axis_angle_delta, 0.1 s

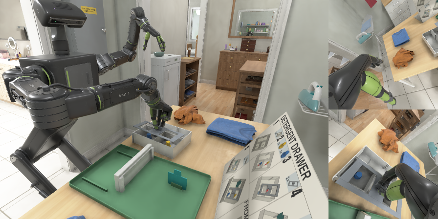R 488 -16 115, 2 -9 -100, 28 96 -8, 2, tips 15 38 124, 24 55 125, 6 54 125, -10 42 56, -22 42 51. L 299 421 394, 0 0 -100, -100 0 0, 96, tips 15 12 123, 21 -106 124, 4 -106 125, -13 -107 122, -28 -104 102. Base. Camera 720 -675 487, -28 88 -39, 95 31 2

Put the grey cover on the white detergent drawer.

right position: -0.6 1.8 -1.3; rotation: -0.30 -0.61 -0.74 0.4; gripper: 0.0; thumb: 0.1 0.8 -0.3; index: -0.1 -0.4 -0.2; middle: -0.1 -0.4 -0.2; ring: 0.0 0.0 0.0; little: 0.0 0.0 0.0
left position: 0.0 -0.1 0.0; rotation: 0.66 -0.69 -0.29 0.1
base: 0.0 0.0 0.0
